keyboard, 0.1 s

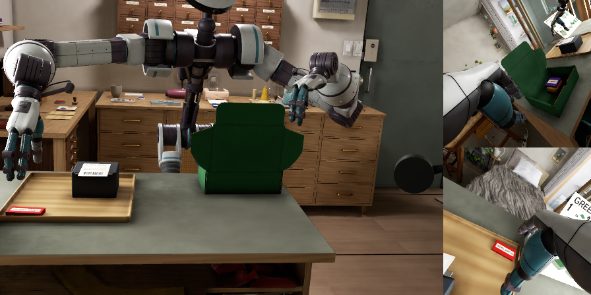R -469 381 1233, 0 100 0, 1 0 -100, 119, tips 21 -14 152, 30 129 154, 6 130 155. L 265 296 1631, -15 94 -31, 41 34 85, 30, tips 21 -33 153, 30 -83 155, 6 -84 154. Base. Camera 1361, 1 24 97, 100 -6 0

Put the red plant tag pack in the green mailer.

R> f10 s1 L> x1
